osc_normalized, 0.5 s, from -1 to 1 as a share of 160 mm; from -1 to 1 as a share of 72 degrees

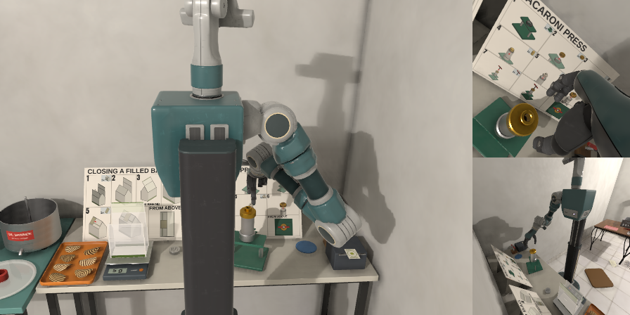R 377 -160 1027, 0 -1 -100, 100 -4 0, 65, tips 14 6 124, 25 86 125, 6 86 125, -10 42 58, -22 41 52. Base. Camera -869 -4 1688, 92 -7 -38, -7 -100 2

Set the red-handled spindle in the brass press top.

[0.129, -0.779, -0.214, -0.003, -0.003, 0.021, -0.38, 0.001, 0.006, 0.000, -0.006, 0.004, 0.000, 0.000, 0.000, 0.000, 0.001, -0.010, 0.041, 0.004, -0.011, 0.027, 0.000, 0.000, 0.000]
